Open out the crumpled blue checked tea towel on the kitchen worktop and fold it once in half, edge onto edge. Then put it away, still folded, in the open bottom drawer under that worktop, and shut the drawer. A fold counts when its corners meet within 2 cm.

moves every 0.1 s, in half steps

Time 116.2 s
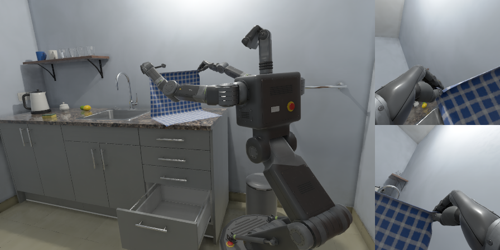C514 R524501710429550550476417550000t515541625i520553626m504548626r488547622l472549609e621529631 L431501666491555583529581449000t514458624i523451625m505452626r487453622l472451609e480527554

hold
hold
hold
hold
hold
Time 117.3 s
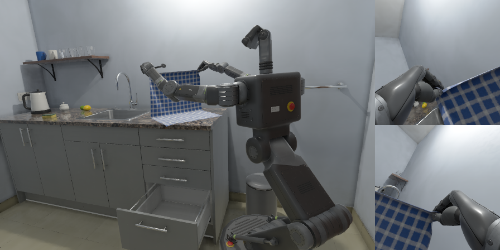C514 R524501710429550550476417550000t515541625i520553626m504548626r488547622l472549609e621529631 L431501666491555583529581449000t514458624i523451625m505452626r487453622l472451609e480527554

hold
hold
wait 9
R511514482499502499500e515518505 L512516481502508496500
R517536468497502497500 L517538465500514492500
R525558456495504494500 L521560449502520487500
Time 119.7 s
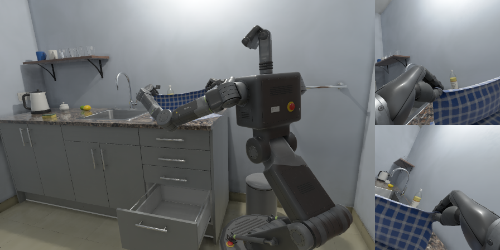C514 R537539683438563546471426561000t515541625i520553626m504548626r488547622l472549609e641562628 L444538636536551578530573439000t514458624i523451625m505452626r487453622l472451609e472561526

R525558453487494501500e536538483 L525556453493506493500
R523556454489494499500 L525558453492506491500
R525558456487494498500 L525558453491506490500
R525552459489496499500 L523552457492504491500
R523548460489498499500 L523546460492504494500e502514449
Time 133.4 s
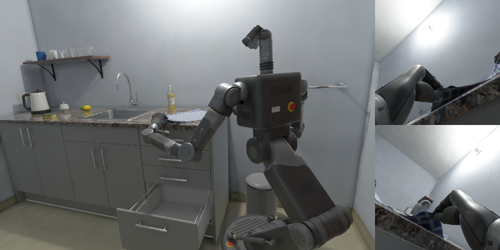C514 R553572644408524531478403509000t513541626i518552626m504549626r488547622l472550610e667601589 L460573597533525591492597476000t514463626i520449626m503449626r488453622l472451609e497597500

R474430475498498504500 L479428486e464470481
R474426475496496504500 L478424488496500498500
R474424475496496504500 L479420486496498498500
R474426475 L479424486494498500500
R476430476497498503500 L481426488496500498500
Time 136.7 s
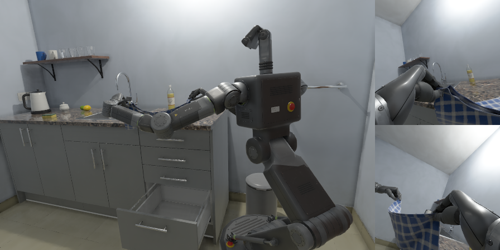C514 R501544590408537513466409523000t513541626i518552626m504549626r488547622l472550610e618592599 L406545571523551583533576444000t514463626i520449626m503449626r488453622l472451609e469558488

R458550422488494484500e459478502 L455550463482486486500
R461556425488494484500e461466517 L459556464482484486500
R465560426488494484500e461462519 L462560464481484485500
R468562429489494483500e458458517 L465562464482486486500
R472568431488492481500e458456517 L470566465482486486500t503471489
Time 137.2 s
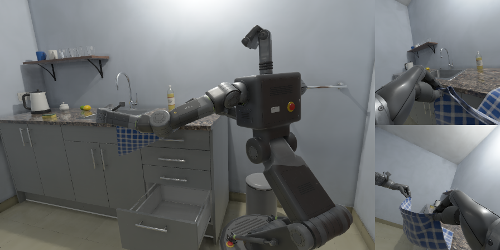C514 R491560571414550504453417530000t513541626i518552626m504549626r488547622l472550610e609585601 L396560562520560577548562439000t514463626i520449626m503449626r488453622l472451609e468555487

R477572440487492482500e461458514 L477572469482486486500
R487576450487496482500e475480499 L487578474484488485500
R495578462487498482500e485506481 L495578480486490488500
R504582472485500484500e500524473 L505582485489492488500
R511584479485500484500 L512582489491494490500
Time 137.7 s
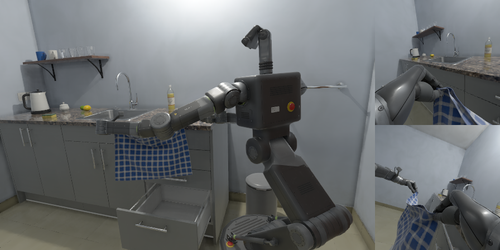C514 R489580561422562495441428538000t513541626i518553626m504550626r488547622l472550610e605583600 L393580557521567571560549437000t514463626i520449626m503449626r488453622l472451609e470558486

R515584487485500484500 L517584492491494490500
R516584488485500484500 L519584494491494490500
R516586491487502485500 L519586494491492490500e513526496
R517582489487500485500 L519584494491494490500e510524502
R516580491488500487500 L519580494491494490500e510522505
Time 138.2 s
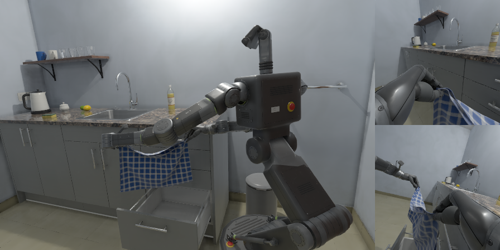C514 R493601557430570488433441546000t513541626i518553626m504550626r488547622l472550610e610591595 L396601555523570567567538437000t514463626i520449626m503449626r488453622l472451609e473565485

R515576492488500487500 L517574495492494491500
R512560495491500490500 L514558498493494493500
R510544496492500491500 L511544498493496495500
R507524496 L507524499
L504506499
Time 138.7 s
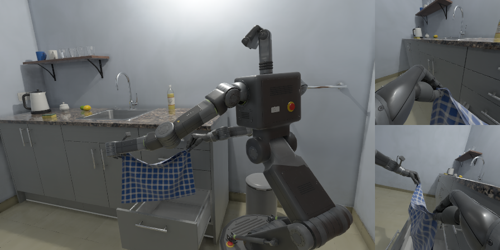C514 R495613556435574483429449549000t513541626i518553626m504550626r488547622l472550610e613595592 L399613554524572565571532437000t514463626i520449626m503449626r488453622l472451609e475569486

hold
hold
R501498501
hold
hold
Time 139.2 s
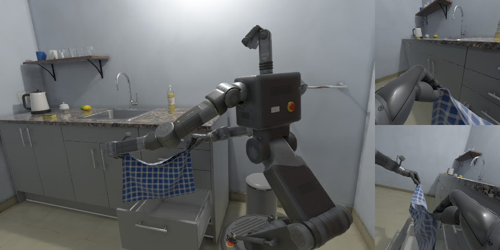C514 R495613556435574483429449549000t513541626i518553626m504550626r488547622l472550610e613595592 L399613554524572565571532437000t514463626i520449626m503449626r488453622l472451609e475569486

R501498501 L504496502
L504494502
hold
hold
hold
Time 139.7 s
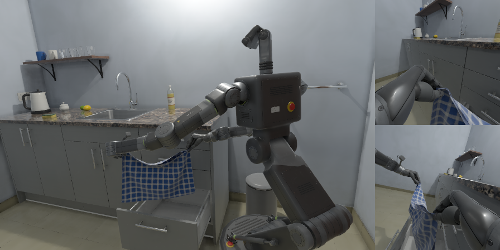C514 R495613556435574483429449549000t513541626i518553626m504550626r488547622l472550610e613595592 L399613554524572565571532437000t514463626i520449626m503449626r488453622l472451609e475569486

R501498501
hold
hold
hold
hold
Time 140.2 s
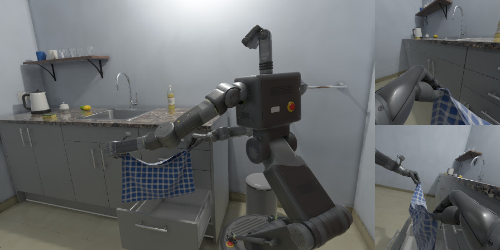C514 R495613556435574483429449549000t513541626i518553626m504550626r488547622l472550610e613595592 L399613554524572565571532437000t514463626i520449626m503449626r488453622l472451609e475569486

hold
hold
hold
hold
hold
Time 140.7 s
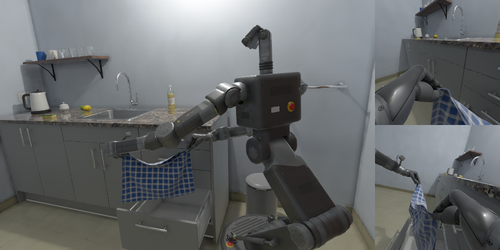C514 R495613556435574483429449549000t513541626i518553626m504550626r488547622l472550610e613595592 L399613554524572565571532437000t514463626i520449626m503449626r488453622l472451609e475569486

hold
hold
hold
L507496510
R503498500 L509496522
R504498499 L511498530497502500500
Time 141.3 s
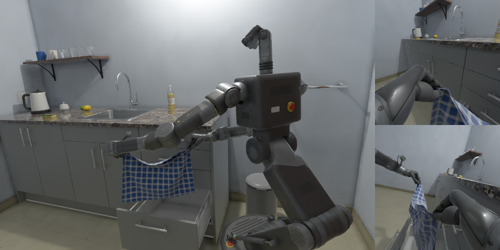C514 R495613556435574483429449549000t513541626i518553626m504550626r488547622l472550610e613595592 L399613556524572565571532437000t514463626i520449626m503449626r488453622l472451609e475570486

R506498500 L510496532496502501500
R506498500 L511496533496502501500
L511496533496502501500
R504498499 L510496529
L509496524
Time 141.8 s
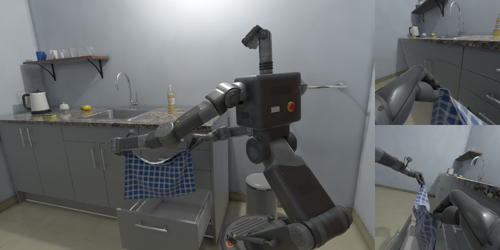C514 R496613556435574483429449549000t513541626i518553626m504550626r488547622l472550610e613595592 L401613563525575562570530435000t514463626i520449626m503449626r488453622l472451609e474570488

L506496516499500501500
hold
hold
hold
hold
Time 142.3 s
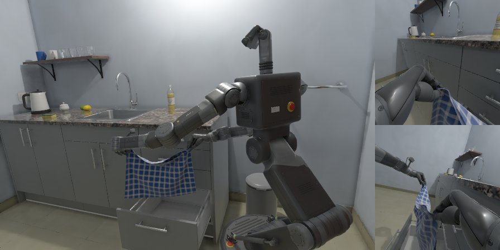C514 R496613556435574483429449549000t513541626i518553626m504550626r488547622l472550610e614595592 L402613565525575561569530435000t514463626i520449626m503449626r488453622l472451609e474570489

hold
hold
hold
hold
hold
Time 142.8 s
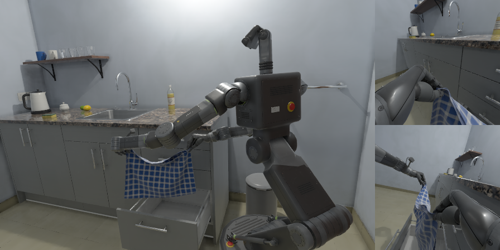C514 R496613556435574483429449549000t513541626i518553626m504550626r488547622l472550610e614595592 L402613565525575561569530435000t514463626i520449626m503449626r488453622l472451609e474570489

hold
hold
hold
hold
hold
hold
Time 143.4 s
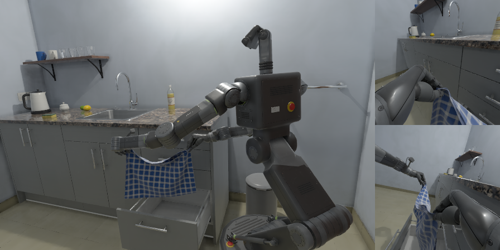C514 R496613556435574483429449549000t513541626i518553626m504550626r488547622l472550610e614595592 L402613565525575561569530435000t514463626i520449626m503449626r488453622l472451609e474570489

hold
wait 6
R503498500
R503504500 L503502500
R503512500e494516500 L503514500e501522507
R503526500499500499500e493530501 L503526500e502542509
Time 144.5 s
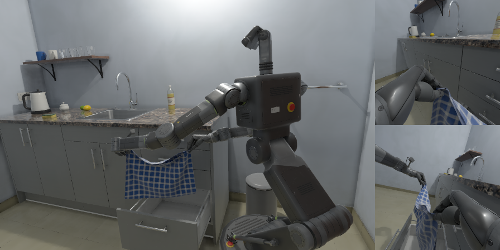C514 R496615556435574483429449549000t513541626i518553626m504550626r488547622l472550610e614596591 L402615565525575561569530435000t514463626i520449626m503449626r488453622l472451609e475571489

R501536501e493546504 L503538500499500499500e504558507
R500544500e493554501 L501544501e504562507
R501552501e494560500 L503554500e504566510
R503558500e496562498 L503558500e504568513
R503552500e496560501 L503554500e504564510
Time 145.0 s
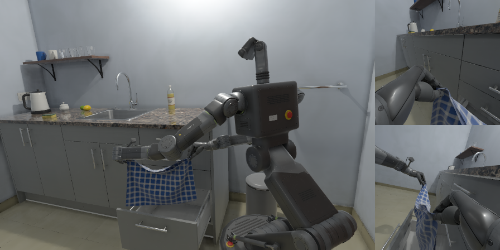C514 R496628556436575483429450550000t513541626i518553626m504550626r488547622l472550610e613609592 L402628565525575561570529435000t514463626i520449626m503449626r488453622l472451609e476586491

R501548499e491558502 L503548500e501560504
R500544500e491558505 L503542500e500558503
R503546500499500499500e493560504 L503544500e500560503
R503542500e491560505 L503542500e500560503
R503544500e491562505 L503546500499500499500e500560503
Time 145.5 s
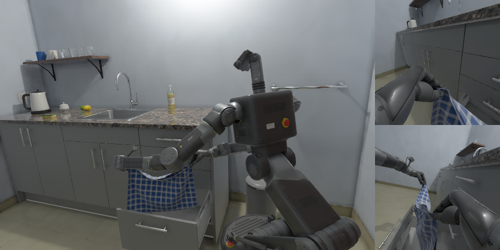C514 R496639556436575482429451550000t513541626i518553626m504550626r488547622l472550610e612624593 L402640565525575561570529434000t514463626i520449626m503449626r488453622l472451609e476601491

R500546500e490564504 L503546500e500562503
R501550499e491568502 L503550500e501564504
R501544499e490566504 L503544500e500562503
R503544500e491564505 L503542500e500562503
R503546500e490566504 L501544499e501564504
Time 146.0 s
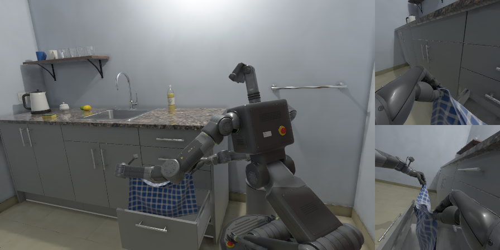C514 R496651556436575482429451550000t513541626i518553626m504550626r488547622l472550610e611640595 L402652565526576560570528434000t514463626i520449626m503449626r488453622l472451609e477616491

R501546499e490568504 L501546499e501564504
R501544499e489568502 L501544499e501564504
R501542499e487568504 L503540500e500562503
R503542500e487568504 L503540500e501564504
R503544500m501493496e487570504 L503540500e500566506
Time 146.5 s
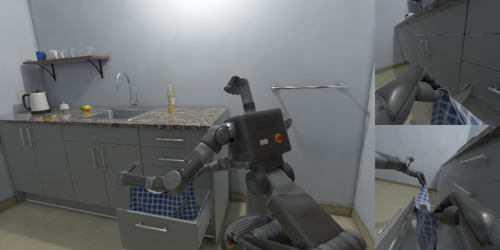C514 R496663556436575482429451550000t513541626i518553626m504550626r488547622l472550610e608656596 L402663565526576560570529434000t514463626i520449626m503449626r488453622l472451609e477631491

R501542499e487572501 L501540499e501568507
R501542499e487572501 L501540499e502570509
R500538500e484570501 L501536499501500501500e501570510
R501532499501500501500e481570503 L503528500e501566507
R501522499e479562503 L503518500e498558507
